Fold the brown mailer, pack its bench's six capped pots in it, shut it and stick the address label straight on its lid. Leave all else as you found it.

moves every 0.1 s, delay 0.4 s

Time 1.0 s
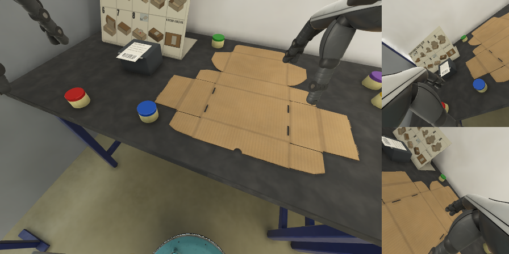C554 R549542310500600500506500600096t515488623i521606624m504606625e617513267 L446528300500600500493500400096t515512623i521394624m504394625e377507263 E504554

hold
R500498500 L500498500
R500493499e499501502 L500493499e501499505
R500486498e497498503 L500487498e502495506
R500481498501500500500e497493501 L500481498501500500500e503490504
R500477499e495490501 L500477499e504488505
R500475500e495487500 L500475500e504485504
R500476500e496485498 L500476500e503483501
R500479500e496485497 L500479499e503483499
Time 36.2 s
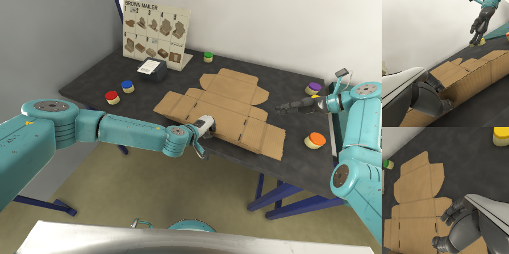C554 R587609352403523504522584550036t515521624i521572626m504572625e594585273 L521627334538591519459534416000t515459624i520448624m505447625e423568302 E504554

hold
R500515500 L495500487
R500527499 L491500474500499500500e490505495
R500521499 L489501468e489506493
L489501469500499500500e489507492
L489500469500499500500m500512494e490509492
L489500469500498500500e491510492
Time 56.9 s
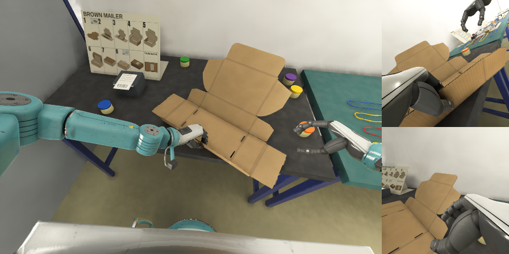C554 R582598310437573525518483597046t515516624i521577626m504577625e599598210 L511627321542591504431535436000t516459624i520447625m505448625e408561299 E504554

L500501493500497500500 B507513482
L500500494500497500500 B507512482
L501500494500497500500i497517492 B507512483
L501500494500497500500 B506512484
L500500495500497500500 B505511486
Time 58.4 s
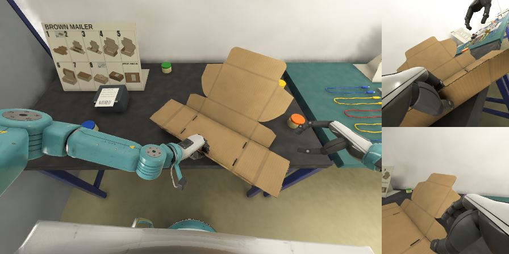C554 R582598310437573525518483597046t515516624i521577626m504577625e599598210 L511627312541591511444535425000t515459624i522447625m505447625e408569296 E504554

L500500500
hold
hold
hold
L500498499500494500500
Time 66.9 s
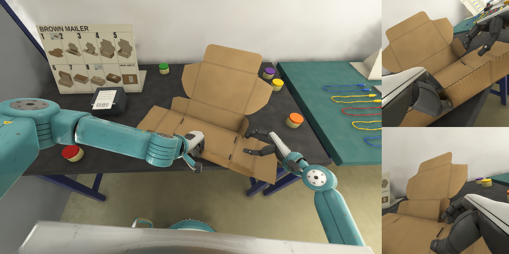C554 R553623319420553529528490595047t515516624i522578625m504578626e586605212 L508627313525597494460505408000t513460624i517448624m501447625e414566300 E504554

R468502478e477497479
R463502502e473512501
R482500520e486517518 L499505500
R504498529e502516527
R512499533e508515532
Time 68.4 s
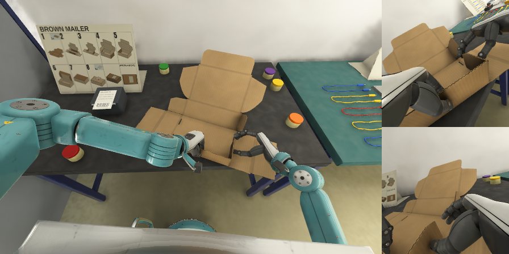C554 R541623322419553526525491596047t515516624i522578625m504577625e579608213 L508627313525597494460505408000t513459624i517448624m501448625e415566300 E504554

R498501500499498500500
R514499497502507500500t501499500
R529498495504513499500
R537498489504514499500t501498500m500500499
R539498482504513500500
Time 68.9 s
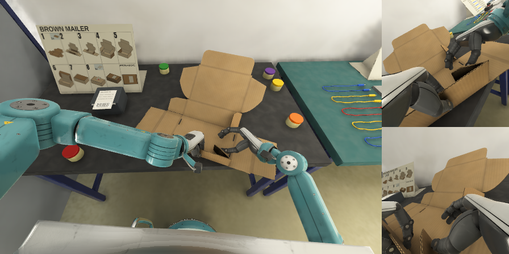C554 R529624322416553507506496600045t515517624i522578625m504578626e580609224 L508627313525597494460505408000t513459624i517448624m504447625e415566300 E504554

R536498472503508501500t500499500e510487460
R532498465502503502500m500500501
R529498461501500502500
R527498463500499502500
R517499477
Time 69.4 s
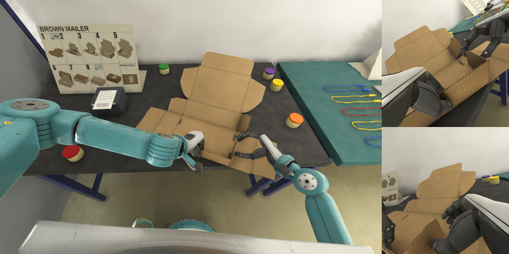C554 R546622317420553528526490596047t516516624i522578625m504578625e582606210 L508627313525597494460505408000t513459624i517448624m506447625e415566300 E504554

hold
hold
hold
hold
hold
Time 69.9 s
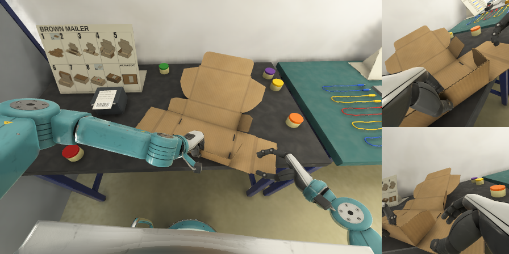C554 R558621300418550529527490596047t516516624i522578625m504578626e591595192 L508627313525597494460505408000t513459624i517448624m506447625e415566301 E504554

L500502499
L500499499499500501500
L501499500495500502500
L502499501491500503500
L502500502490500503500
L502501502490500503500
L502502501493500502500
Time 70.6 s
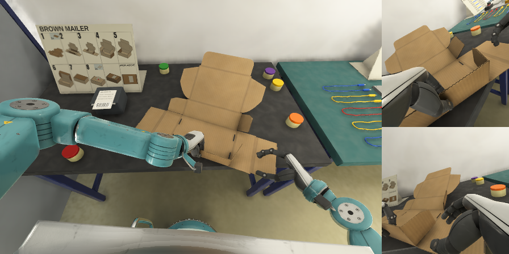C554 R558621300418550528527490596047t516516624i522578625m504578626e591595192 L508627312525597493460504408000t513460624i517448624m506447625e415565300 E504554

L501504500t505468484m499513493
L500504499
L499504499500500501500i502517491m501511494
Lm504508496
L499504499i501515493m503508496
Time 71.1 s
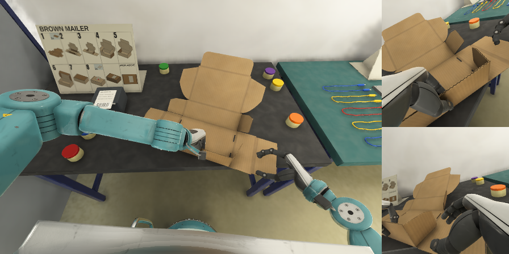C554 R558621300418550528527490596047t516516624i522578625m504578626e591595192 L509627313520596479461488409000t513460624i517448624m506447625e418562303 E504554

Li498511495m502510495
R501500500
R499503490502500503500t500494500i499505500m500505500
R496509473505499507500t500489500i499511500m500511500e477496477 L501504500499500500500i499513494m500512493
R494512461508499509500t500488500i500511500m500512500 L501504500498500501500
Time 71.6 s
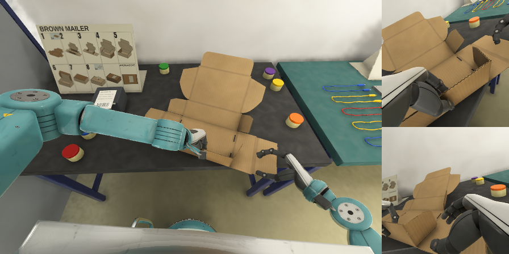C554 R558621301418550528527490596047t516516624i522578625m504578626e591595192 L509627313520596479461488409000t515460624i523448624m504448625e418562303 E504554

R494512458509499510500 L501504501498500501500
R493517462510499511500i500503500e467497484 L501505501498500501500t504468483i498511495m502510495
R491524470511500513500e477502496
R491532480510501512500e487509508 L501505500499500500500
R493538490508501510500e494516519 L501505500499500500500i497512495m500511494
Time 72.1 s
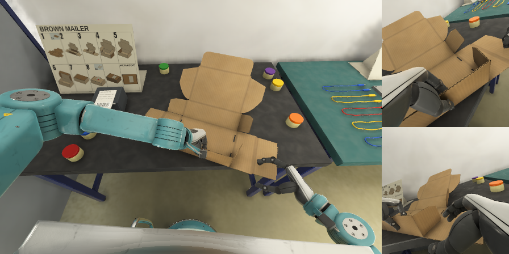C554 R556624291414541531527486595065t515507624i521588625m504587626e582594184 L509627313519595477461486409000t515460624i523448624m503448624e418561303 E504554

R497537503505501506500e499519526
R503529518 Li498513494
R507515526500499500500 Li499515493m501510495
R508499527
R506487521
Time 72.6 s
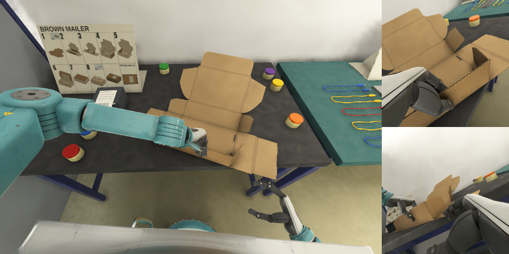C554 R552637277409516537533475591072t515503624i521590625m504591626e570597184 L509627314519595475461484409000t515459624i522447625m505447625e419561304 E504554

R503479511 L499505500
R497476507502499498500
R490476509506497494500
R487479512510494490500
R488483512512493488500i502501500
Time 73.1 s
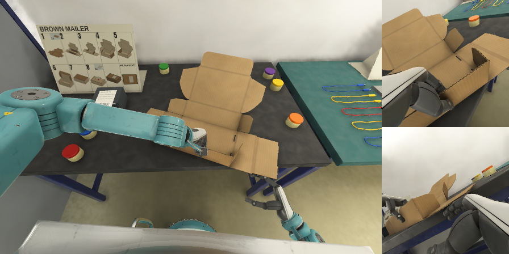C554 R554643287408513537533474591072t515503624i521590625m504591626e573603195 L509627313519595475461484409000t514459624i520447624m503447625e419561304 E504554

R491486511513492487500
R492488510513492487500
R493489511513492487500
R494492511512493487500
R495494511512493488500i501503500e512503516
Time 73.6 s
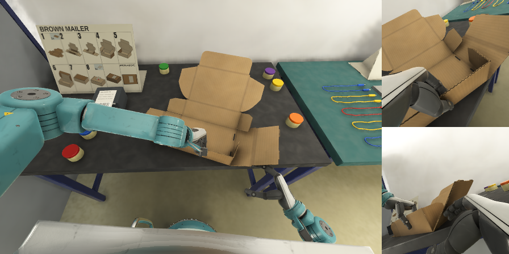C554 R551632292408520533524462589072t515503624i520590625m504591626e575602195 L509627314519595476461485409000t514460624i520448624m502447625e418561304 E504554

R495495511513492488500
R495494511513492487500i501504500
R497493511512493487500
R500490510512493487500
R503486510512492487500i500503499
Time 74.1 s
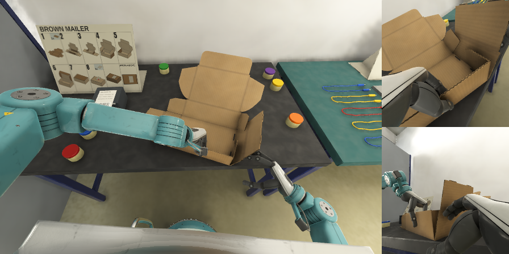C554 R547626298411536527498437578072t515503624i521589626m504591626e580604202 L509627314519595476461485409000t514460624i520447624m502447625e418561304 E504554

R505485510512492487500
R506485509512493488500
R505485510512493488500
R503486512512493488500
R502487513511493489500
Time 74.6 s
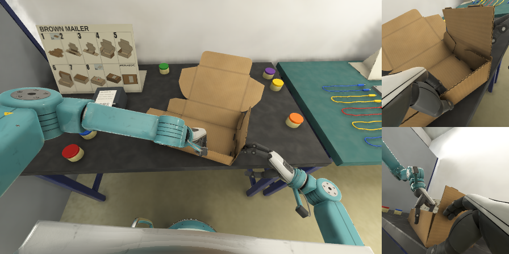C554 R547622303418551525471425559073t515503624i522591626m504591626e587605211 L509627314519595476461485409000t514460624i520448624m502447625e418561304 E504554

R501487514511493489500i499501500
R498489516508494490500
R492493519504494492500
R488498522501495494500
R486503524499497495500
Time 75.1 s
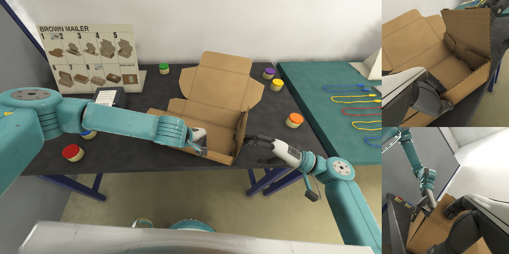C554 R549616308426562527449423539073t515503624i522592625m504591626e594603220 L509627314519595476461485409000t514460624i520448624m502447625e418561304 E504554

R487506523498498495500
R488509521498500494500m500501500
R490511519498501494500i500499500
R491512518498500494500
R494510513498500495500
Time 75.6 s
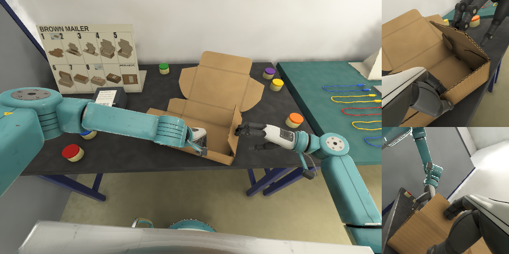C554 R545612319434570525434429524073t515503624i521592625m504590625e596602235 L509627314519595476461485409000t514460624i520447624m502447625e418561304 E504554

R497505506
Rm499499500
hold
Rm499498500
L499504499t502483493i500508497m501505498
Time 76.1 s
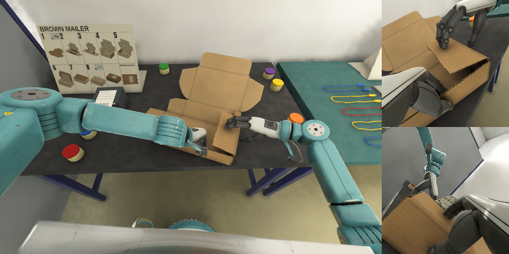C554 R541617328440577522427436526074t515503624i521591625m505592625e594601245 L509627314519595476461485409000t514460624i520448624m502447625e419561304 E504554

Ri500499500 L499502499t499500500i500501500m500501500
L499501499t500501500i500499500m500499500
Rm499497500 L499499499t500501500i500498500m500498500
Ri500499501 Lt500501500i500498500m500497500
Rm499497501 Lt500502500i500498500m500497500
Rm500497501 L501487499503499499500t501508500i500491500m500490500
